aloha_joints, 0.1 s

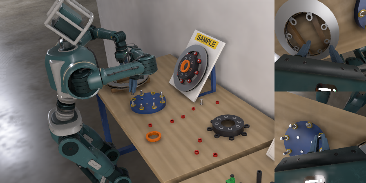R joints 93 8 -99 97 -71 94 52, 326 -3 84, -30 -22 -93, -58 82 0, 11. L joints 91 60 -86 129 -87 94 -144, 350 213 127, 1 0 -100, -55 -84 0, 62. Torso joints 374. Base. Camera -75 -1711 968, 22 86 -45, 94 -30 -13
[1.591, 1.040, -1.498, 2.246, -1.513, 1.632, -2.511, 0.57, 1.630, 0.142, -1.734, 1.690, -1.231, 1.648, 0.910, 0.10, 0.374, 0.000, 0.000, 0.000]

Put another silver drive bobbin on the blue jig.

[1.591, 1.040, -1.498, 2.246, -1.513, 1.632, -2.511, 0.57, 1.601, 0.137, -1.759, 1.682, -1.262, 1.623, 0.904, 0.06, 0.374, 0.000, 0.000, 0.000]
